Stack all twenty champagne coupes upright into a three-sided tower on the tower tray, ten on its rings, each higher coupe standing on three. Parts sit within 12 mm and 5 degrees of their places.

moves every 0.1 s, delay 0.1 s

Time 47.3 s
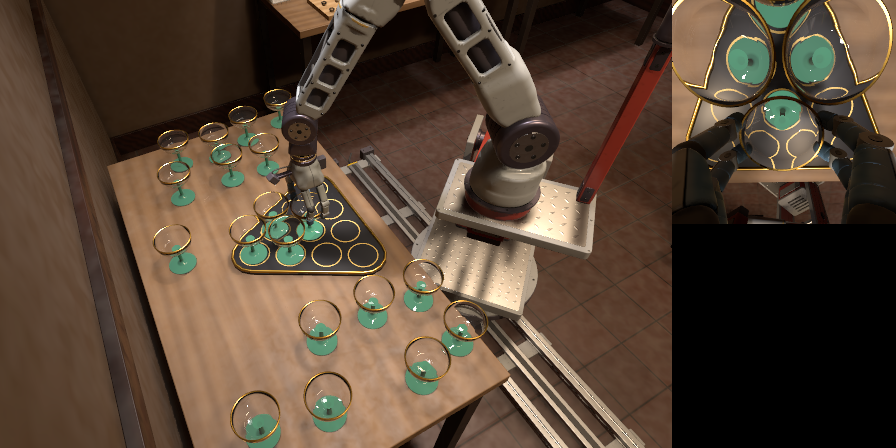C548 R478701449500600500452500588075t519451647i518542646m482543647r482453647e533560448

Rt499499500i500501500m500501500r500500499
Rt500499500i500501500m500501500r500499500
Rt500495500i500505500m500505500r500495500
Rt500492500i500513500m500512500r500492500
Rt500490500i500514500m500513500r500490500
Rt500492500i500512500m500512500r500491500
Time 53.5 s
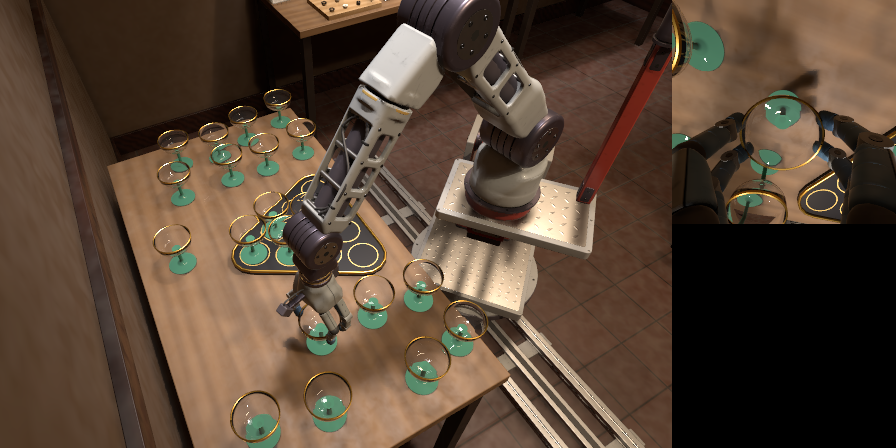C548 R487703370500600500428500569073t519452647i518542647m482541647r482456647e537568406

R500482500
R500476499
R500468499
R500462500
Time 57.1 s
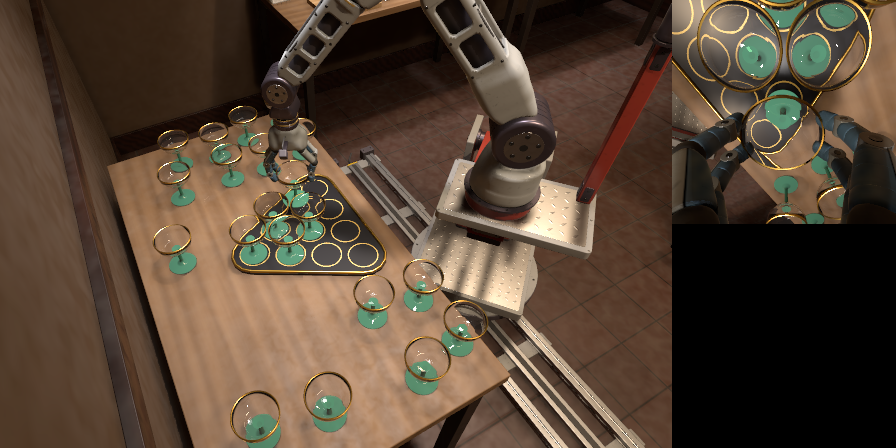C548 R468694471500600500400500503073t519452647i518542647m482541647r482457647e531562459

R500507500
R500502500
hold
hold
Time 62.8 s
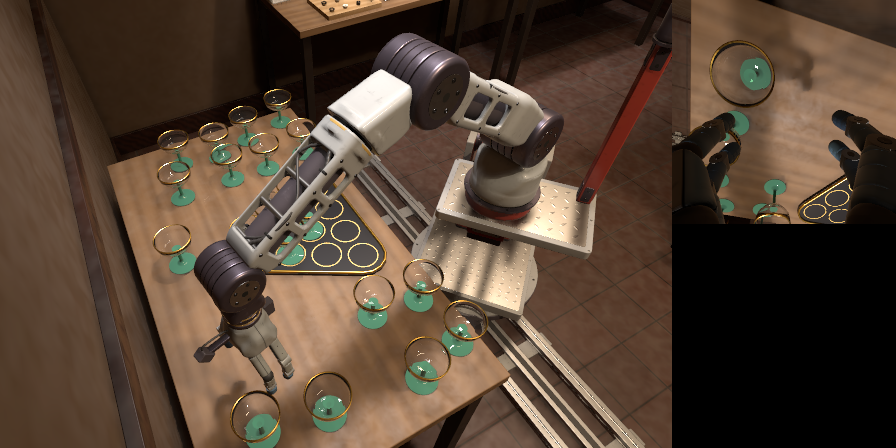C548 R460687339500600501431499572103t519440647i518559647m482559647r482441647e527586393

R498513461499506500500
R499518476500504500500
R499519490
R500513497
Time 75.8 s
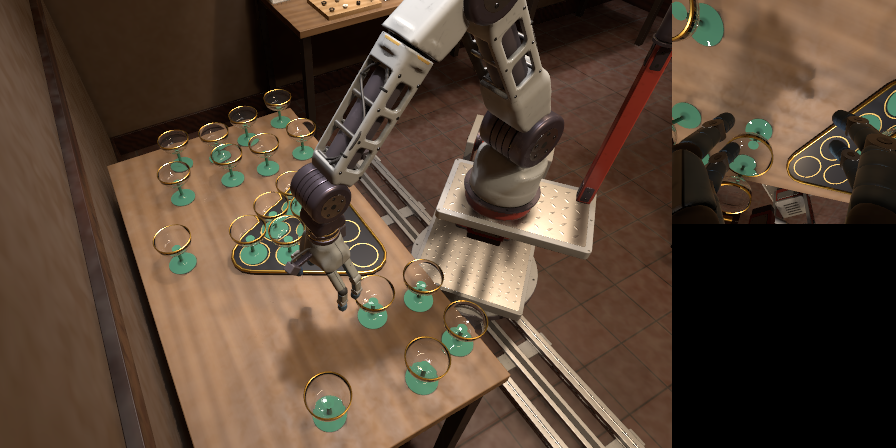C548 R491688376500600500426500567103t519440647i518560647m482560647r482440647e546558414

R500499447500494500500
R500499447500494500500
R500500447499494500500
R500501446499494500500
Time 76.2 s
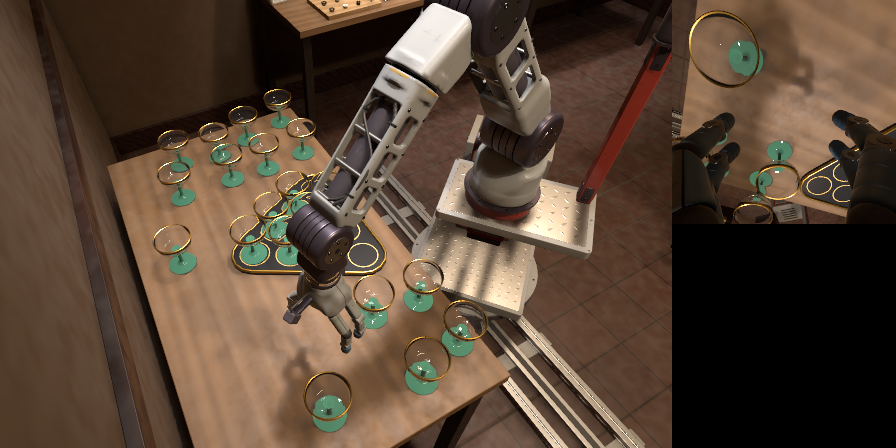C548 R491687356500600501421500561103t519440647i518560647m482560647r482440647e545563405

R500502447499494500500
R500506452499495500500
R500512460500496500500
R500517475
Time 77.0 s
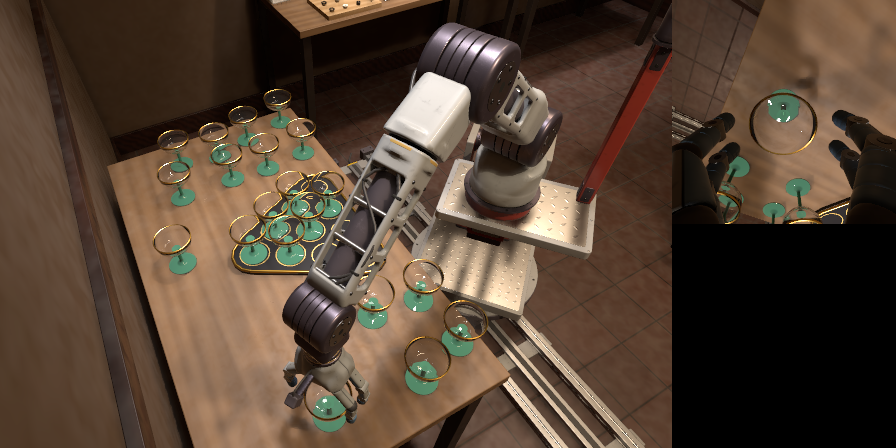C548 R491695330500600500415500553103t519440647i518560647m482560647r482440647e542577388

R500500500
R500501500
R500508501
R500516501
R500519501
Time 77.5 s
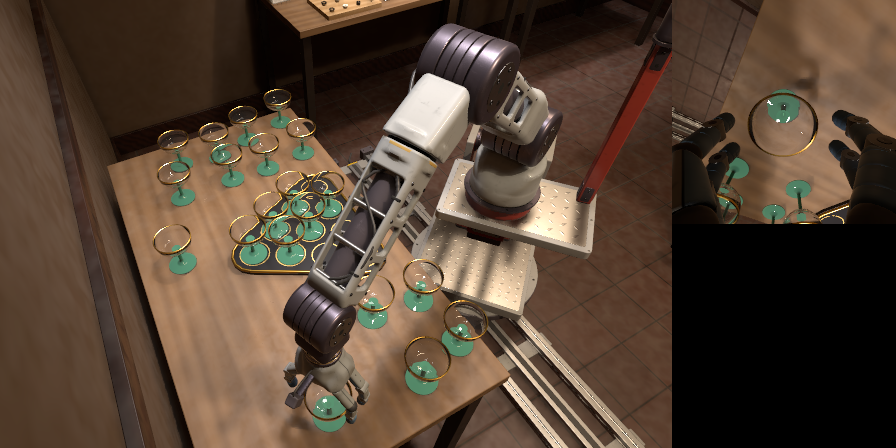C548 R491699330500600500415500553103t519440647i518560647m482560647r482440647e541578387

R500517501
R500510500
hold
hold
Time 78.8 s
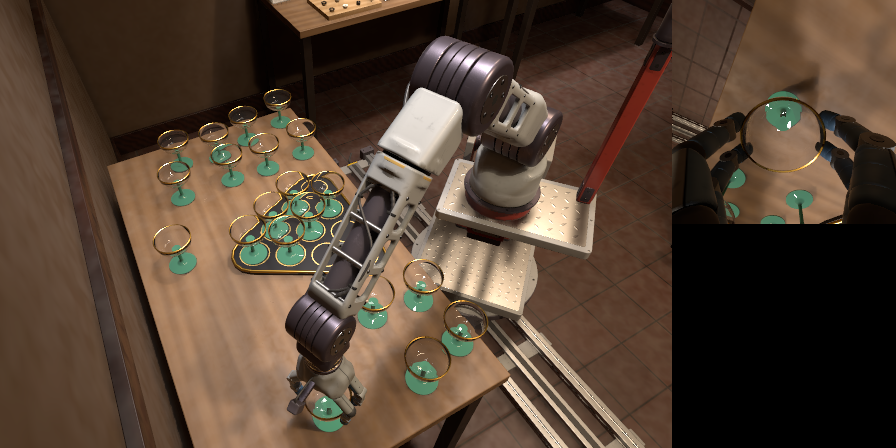C548 R491703330500600500415500553077t519451647i518544647m482545647r482455647e540581385

Rt500505500i500492499m500492499r500509499
Rt500511500i500487499m500487499r500515499
Rt500509500i500487499m500486499r500516499
Rr500516499
R500498500
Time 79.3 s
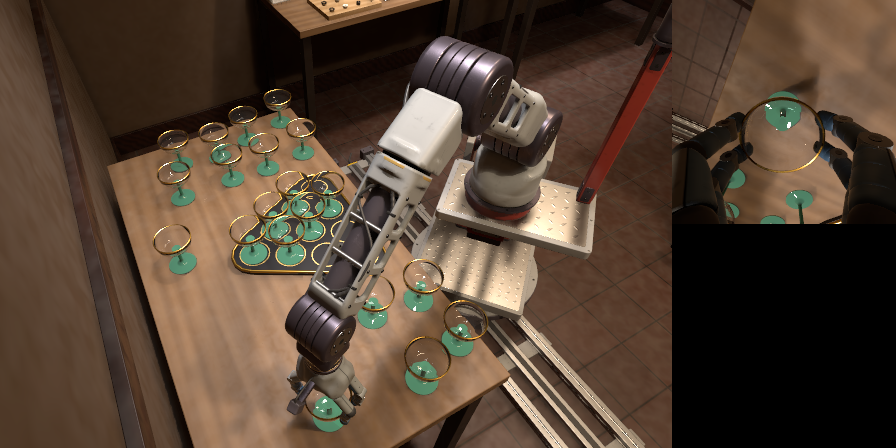C548 R491703331500600500415500553072t519453647i518541647m482542647r482456646e540581385

R500493500i500487499
R500486500
R500478501
R500471503
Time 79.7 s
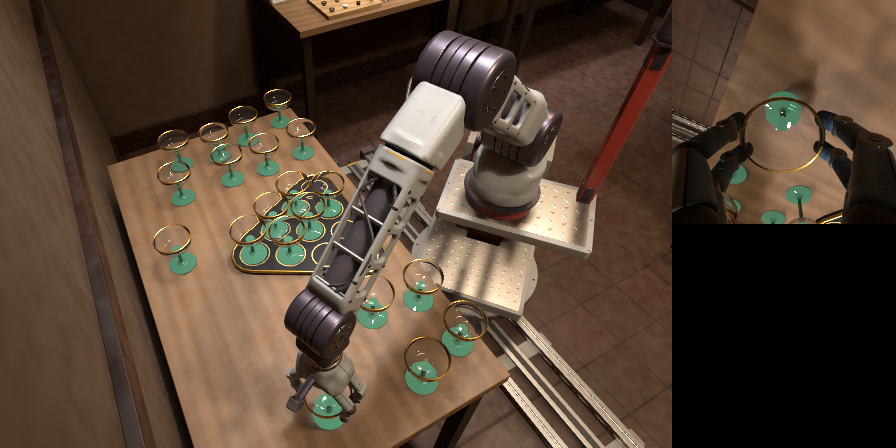C548 R491699331500600500415500553071t519453647i518541647m482542647r482456646e540579386

R498468514500499500500
R496470527500497500500
R495475540500496500500
R495480547501496500500
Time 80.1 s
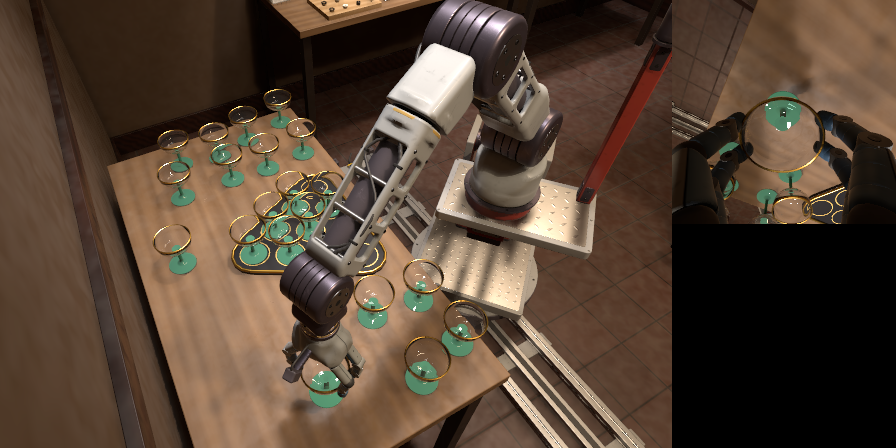C548 R489685341500600499413500550071t519453647i518541647m482542647r482456646e544568397

R494483550501496500500
R494484551500495500500
R494484551500495500500
R494484550501496500500
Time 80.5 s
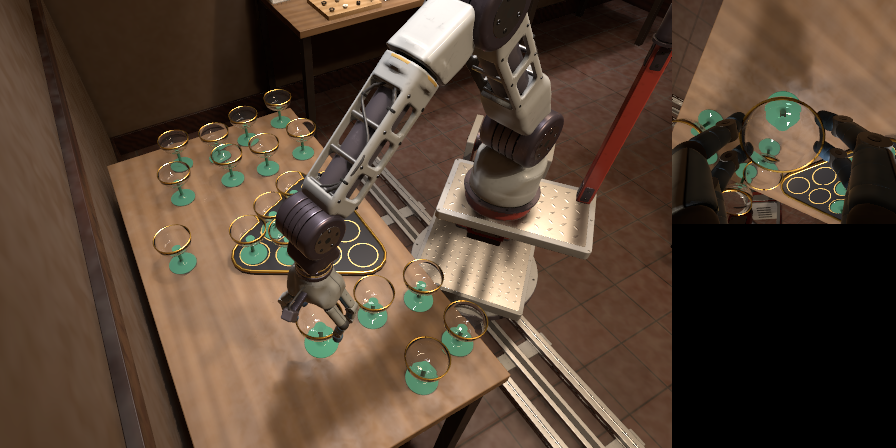C548 R487678363500600499410500544071t519453647i518541647m482542647r482456646e547559410

R494485550501496499500
R494485551501496499500
R494486552500495500500
R495487552500495500500
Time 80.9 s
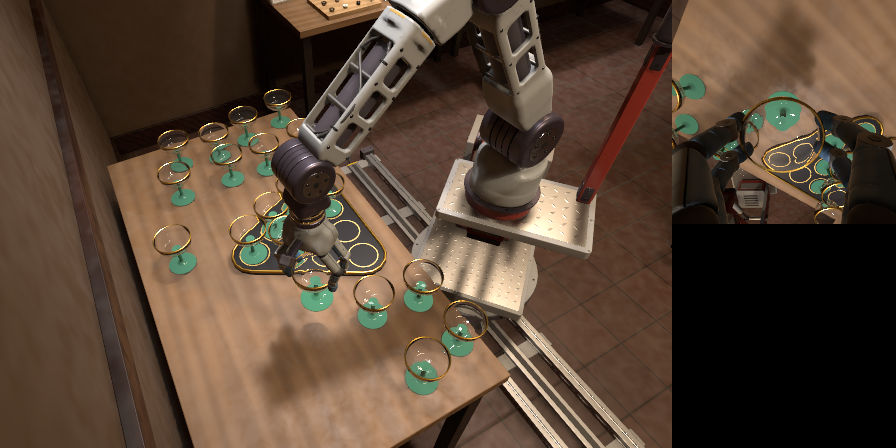C548 R484672385500600499407500538071t519453647i518541647m482542647r482456646e550553423

R496489552501495500500
R496492552501495500500
R496493552501495500500
R497494552501495500500
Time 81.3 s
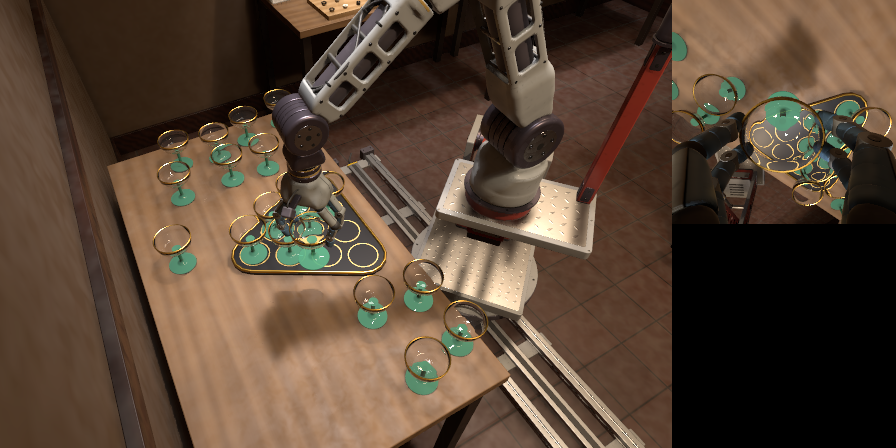C548 R483669404500600499405500532071t519453647i518541647m482542647r482456646e553550431

R498497553501495500500
R497499553500495500500
R498500553500495500500
R498500553501495500500
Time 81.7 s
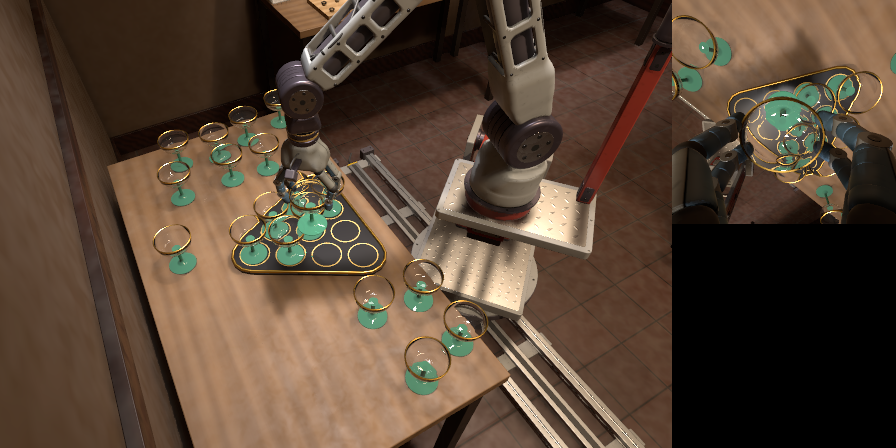C548 R482668427500600499403500524071t519453647i518541647m482542647r482456646e556548440

R499500553501495500500
R499500553501495500500
R499499554501495500500
R498499553501495500500
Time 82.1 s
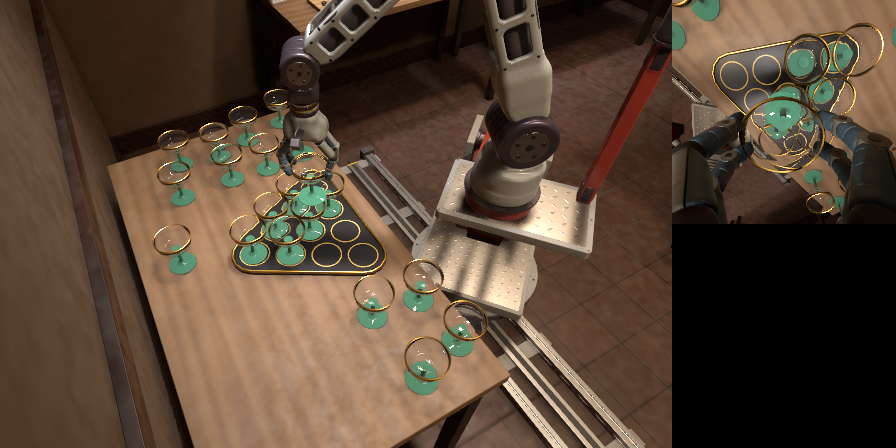C548 R481668453500600499401500516071t519453647i518541647m482542647r482456646e556547450

R499500553501495500500
R499501553501495500500
R499501553500495500500
R499502552500495500500
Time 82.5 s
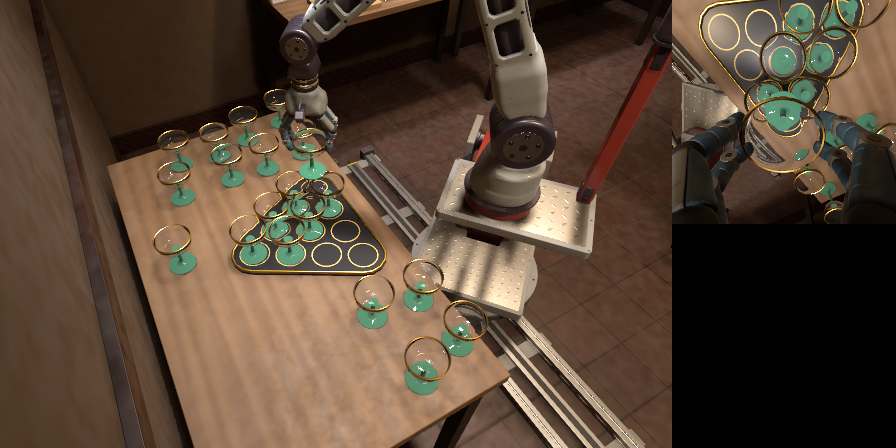C548 R481668473500600500400500509071t519453647i518541647m482542647r482456646e555548456

R499510545501496500500
R499519536501497500500
R499529520501498500500
R500534506
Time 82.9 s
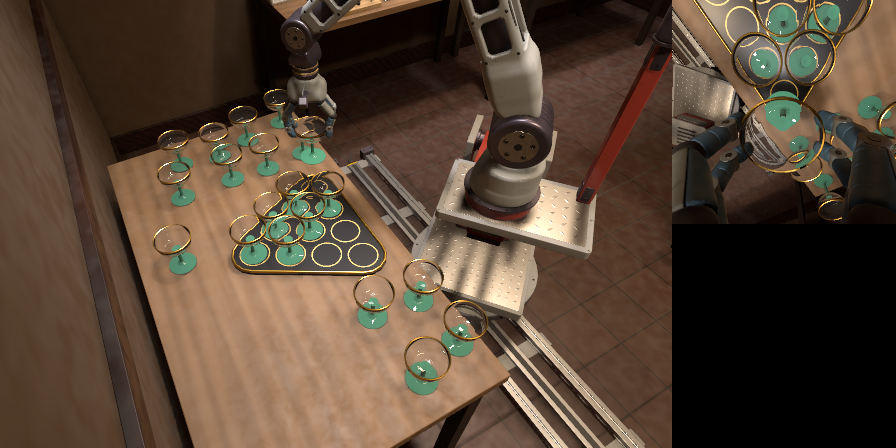C548 R480674491500600499400500504071t519453647i518541647m482542647r482456646e550551464

R500537497
R500537497
R499535497
R500530498
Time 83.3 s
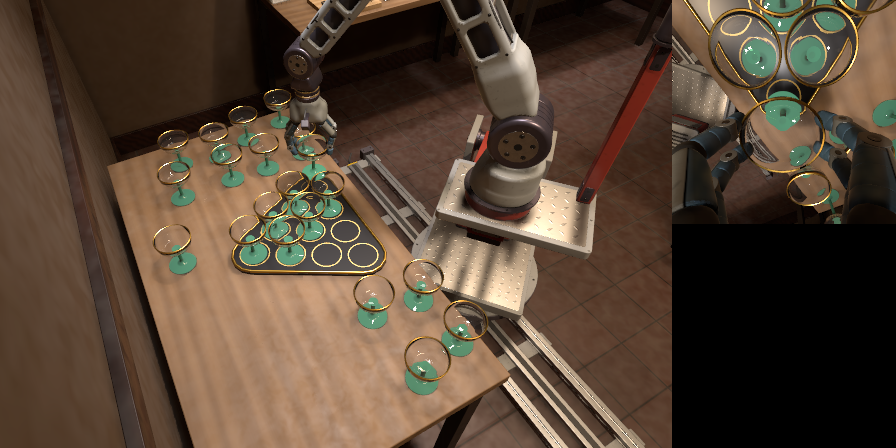C548 R480692490500600500400500503071t519453647i518541647m482542647r482456646e539558469

R500523498
R500516499
R500508499
hold
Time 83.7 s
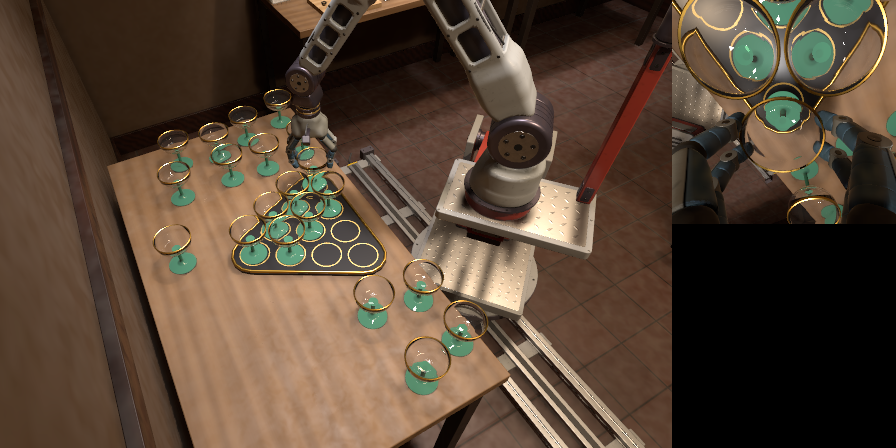C548 R480699490500600500400500503071t519453647i518541647m482542647r482456646e535561470

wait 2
R499501499
R498503498
R498504497
R499503498
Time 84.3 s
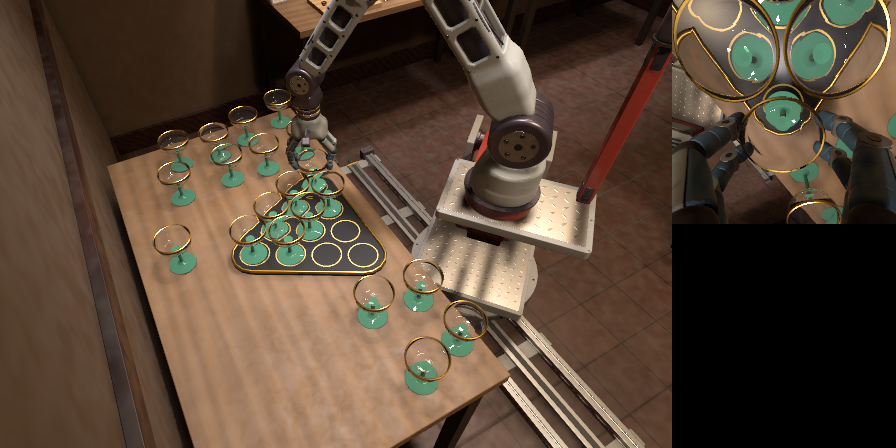C548 R480700489500600500400500503071t519453647i518541647m482542647r482456646e534562470

R500503499
R500502500
R500501500
hold
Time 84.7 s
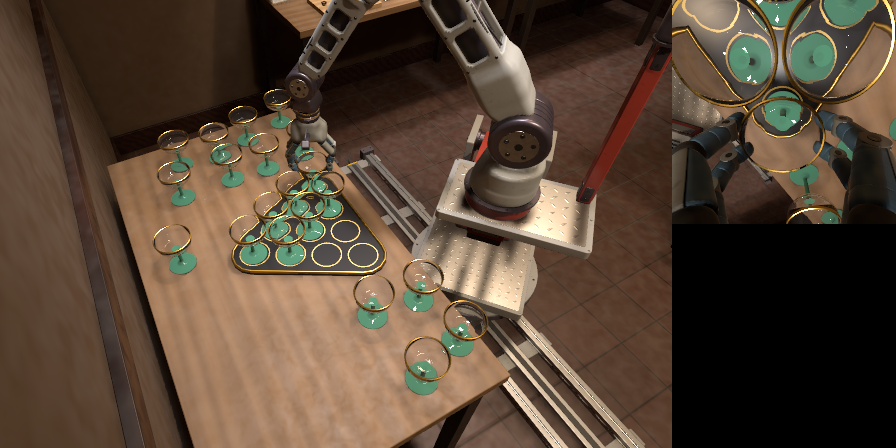C548 R480701488500600500400500503072t519453647i518541647m482542647r482456646e533563470

hold
R500501500t500503500i500494500m500493500r500508500
Rt500499500i500499500m500499500r500500501
Ri500501500m500501500r500499500
hold
Rt500499500i500501500m500501500r500500499
R500500500i500501500m500501500r500499500
Rt500495500i500505500m500505500r500495500
Rt500492500i500511500m500511500r500491500
Rt500490500i500514500m500513500r500490500
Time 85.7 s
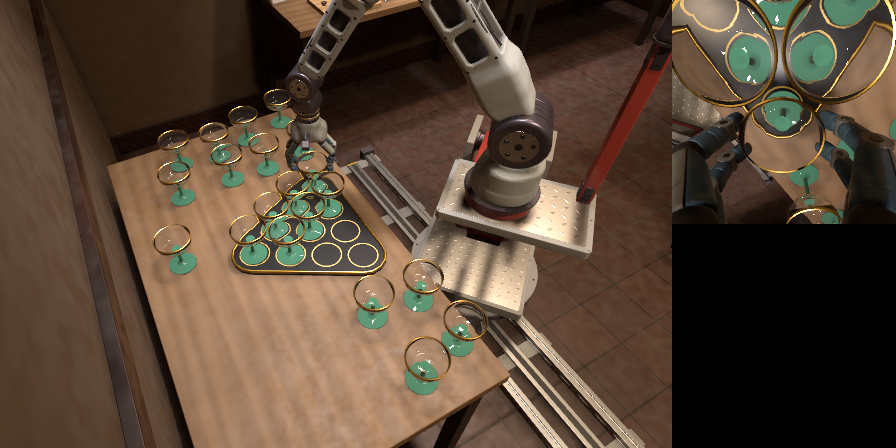C548 R480701488500600500400500503078t519450647i518544647m482545647r482453647e533563470

Rt500491500i500513500m500511500r500490500
Rt500496500r500494500
hold
Rt499501500
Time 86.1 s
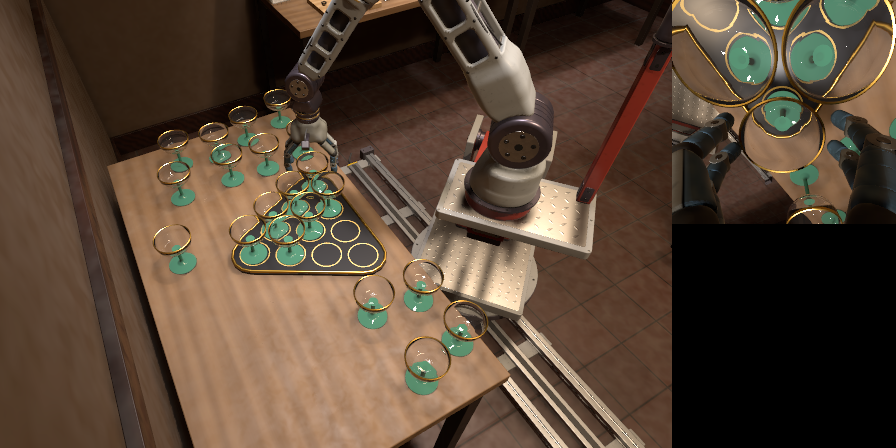C548 R480701488500600500400500503104t519439647i518560647m482559647r482441647e533563470

hold
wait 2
R500490500
R500480499
R501472496500501500500
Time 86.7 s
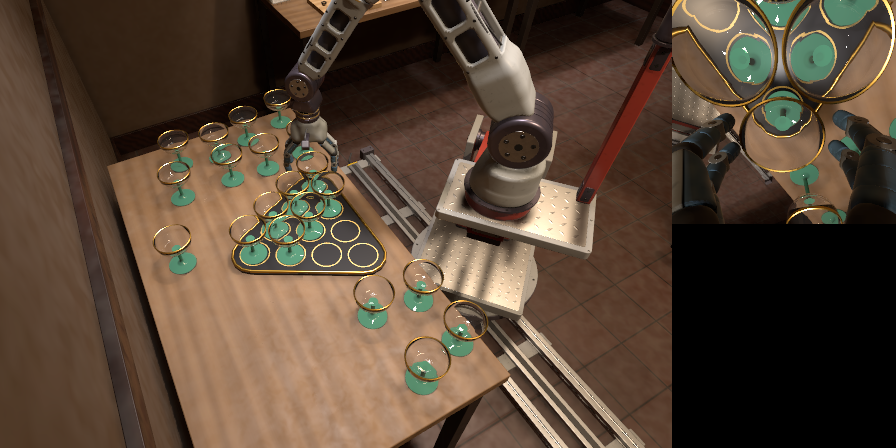C548 R480699488500600500400500503104t518440647i518560647m482559647r482440647e536561469

R504471489500504500500
R509478475500509500500
R513490461500514500500
R516498454500517500500
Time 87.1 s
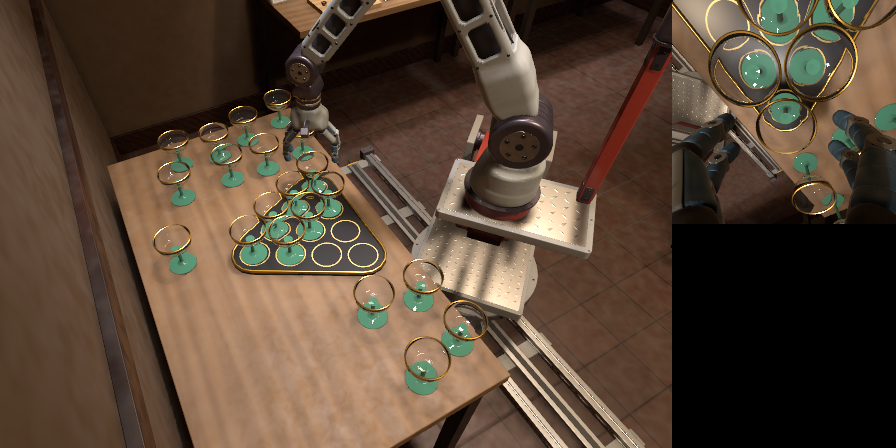C548 R482689481500600500401500513104t518440647i518560647m482559647r482440647e543554462

R517499452499518500500
R517500451499517500500
R516500451500517500500
R516500451500518499500
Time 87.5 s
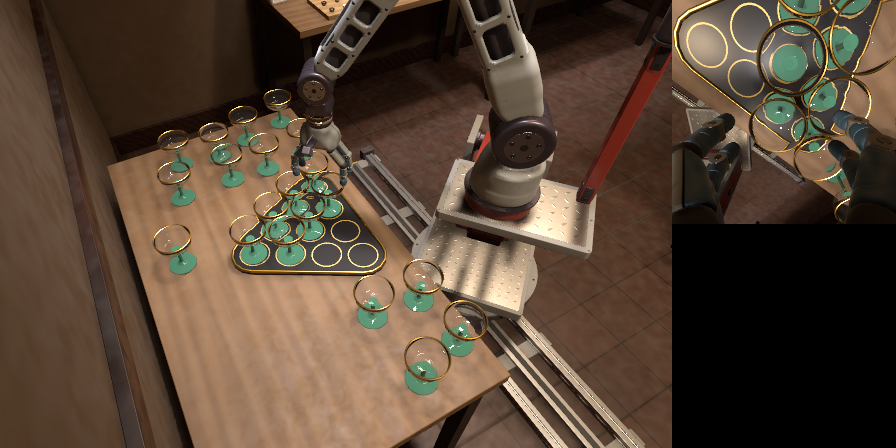C548 R488688463500600500406500535104t518440647i518560647m482559647r482440647e547552455

R516500452499518500500
R517500452499517500500
R517500452499517500500
R516500451499518500500
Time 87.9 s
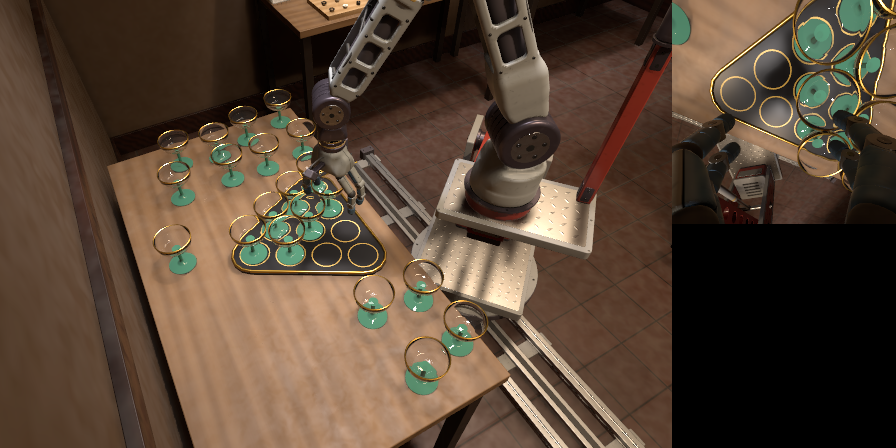C548 R496688439500600501420499560104t518440647i518560647m482559647r482440647e553549443

R517500451499518500500
R517500451499518500500
R517500452499518500500
R516500452499517499500
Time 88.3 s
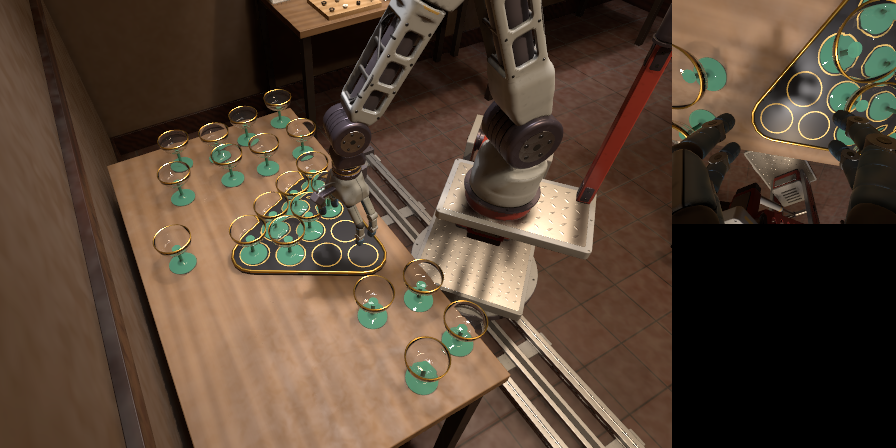C548 R504688419499600501439499579104t518440647i518560647m482559647r482440647e556548434

R516500452499517499500
R516501452499518500500
R516501453499518500500
R514505457499516500500
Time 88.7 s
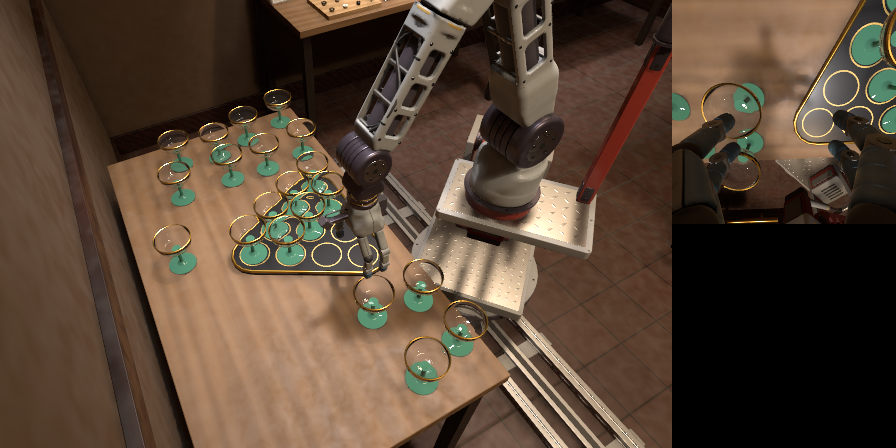C548 R511688398500600500462500592104t518440647i518560647m482559647r482440647e559549425

R512510464500513500500
R508516477500508499500
R504517489
R501512498499501500500
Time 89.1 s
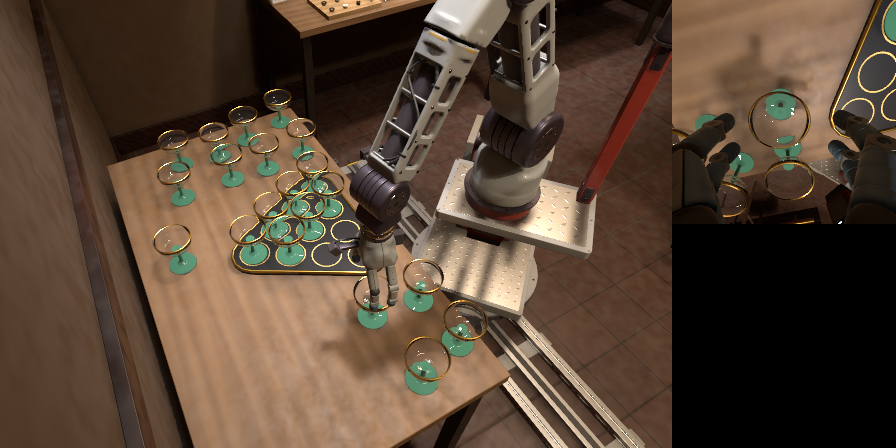C548 R515692385500600501476499597104t518440647i518560647m482559647r482440647e557552418

R500504500
hold
hold
R501508501
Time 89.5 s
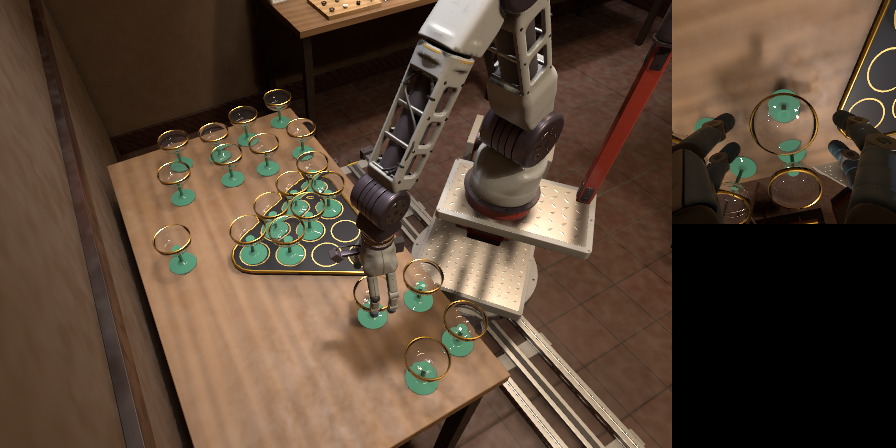C548 R515695385500600500477500597104t518440647i518560647m482559647r482440647e555553416

R502516501
R501519501
R501516500
R500509500
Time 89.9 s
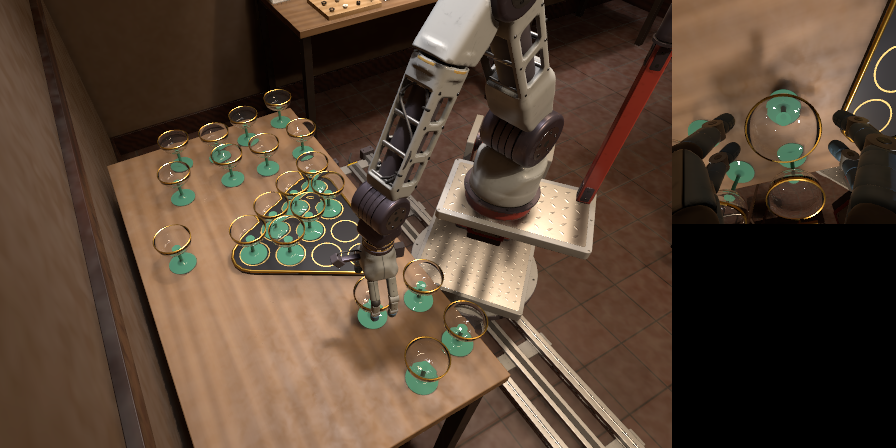C548 R516701385500600500477500597104t518440647i518560647m482559647r482440647e551556413

R500503500
hold
Rt500502500m500499500r500502500
Rt500506500i500496500m500496500r500505500
Rt500509500i500493500m500492500r500508500
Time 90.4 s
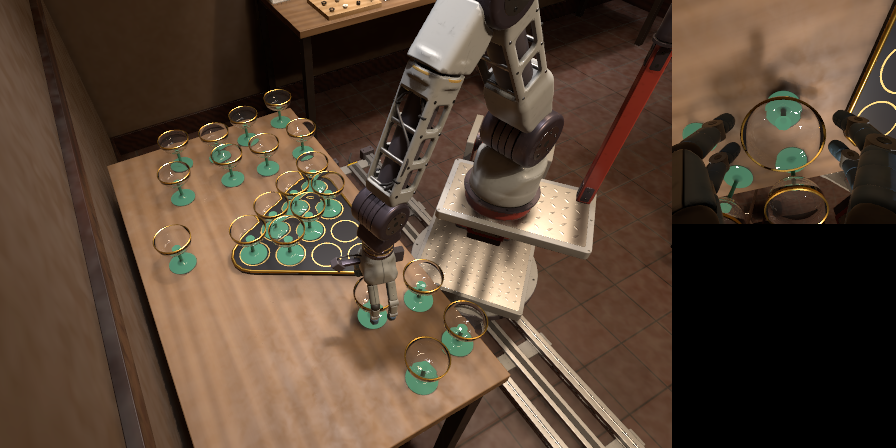C548 R516703385500600500477500597104t518440647i518560647m482559647r482441647e550557412

Rt500510500i500490500m500490500r500510500
Rt500508500i500489500m500489500r500511500
Ri500489500m500489500r500511500
Rt500504500i500490500m500496500r500505500
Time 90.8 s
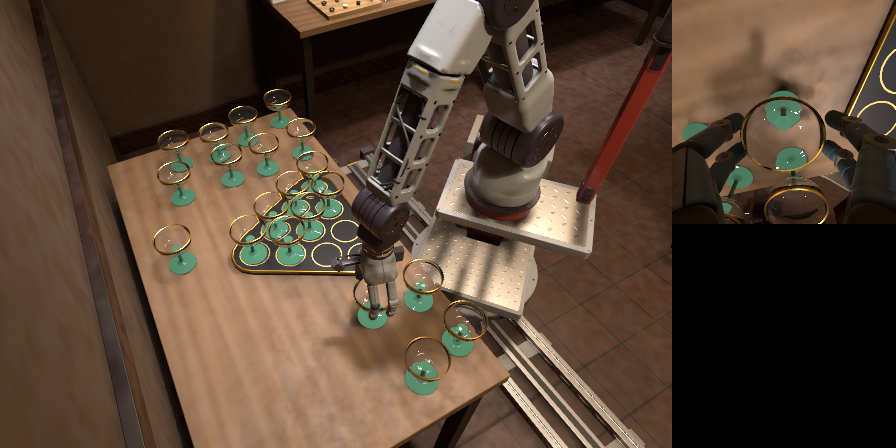C548 R516703385500600500477500597080t518453647i518548647m482547647r482453647e550557413

Rt500505500i500496500m500496500r500499500
Rt500498500i500500499m500499500r500501500
Rt500498500i500494500m500493500r500508500
Rt500503500i500488499m500489499r500514499
Rt500507500i500485499m500486498r500516499
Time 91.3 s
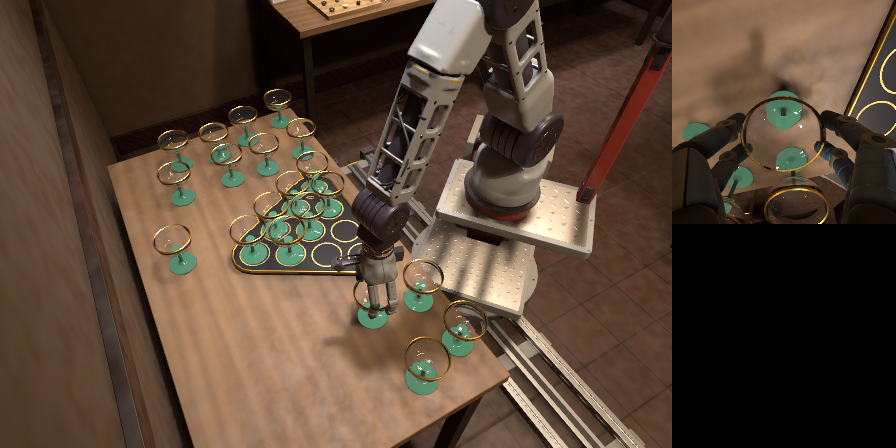C548 R516703385500600500477500597075t518453647i518544647m482542647r482455647e550557412

hold
Rr500516499
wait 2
R500494500
R500487500
R499480502500501500500
